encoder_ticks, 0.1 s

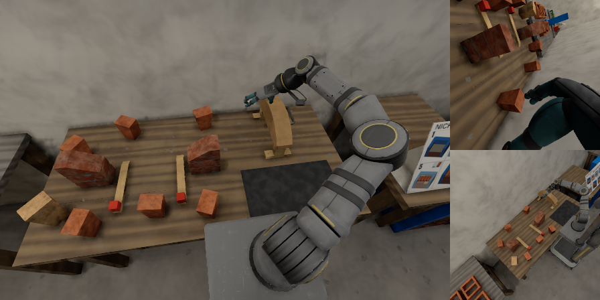R joints 62 61 72 77 -15 59 -107, 576 -66 247, 42 3 -91, -2 100 3, 81, tips 13 -9 104, 18 87 105, 4 88 105. Torso joints 570. Base. Head -8 55. Camera 11 147 772, 57 -8 -82, -14 -99 0
2749,2743,2865,2919,1877,2722,835,81,13,-9,104,18,87,105,4,88,105,570,0,0,2048,1956,2674

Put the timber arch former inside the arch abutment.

2749,2742,2865,2921,1877,2721,836,81,13,-9,104,17,87,105,4,88,105,570,8,-42,2048,1956,2674
